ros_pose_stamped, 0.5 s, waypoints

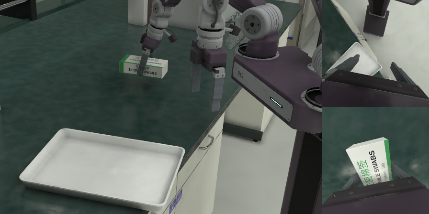R 305 -620 938, 20 -15 -97, 59 80 0, 88. L 379 79 1144, 0 0 -100, 0 100 0, 110. Camera 907 1096 1695, -33 -83 -46, -94 35 4
right_pose: {position: {x: 0.3049, y: -0.6205, z: 0.9376}, orientation: {x: 0.310, y: 0.942, z: -0.041, w: 0.122}}
right_gripper: {position: 0.0879}
left_pose: {position: {x: 0.3788, y: 0.0788, z: 1.1445}, orientation: {x: 0.000, y: -1.000, z: -0.001, w: 0.001}}
left_gripper: {position: 0.1100}

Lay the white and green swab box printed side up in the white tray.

right_pose: {position: {x: 0.3969, y: -0.4591, z: 0.9386}, orientation: {x: 0.106, y: 0.986, z: -0.014, w: 0.128}}
right_gripper: {position: 0.0820}
left_pose: {position: {x: 0.3793, y: 0.0786, z: 1.1444}, orientation: {x: 0.000, y: -1.000, z: -0.001, w: 0.000}}
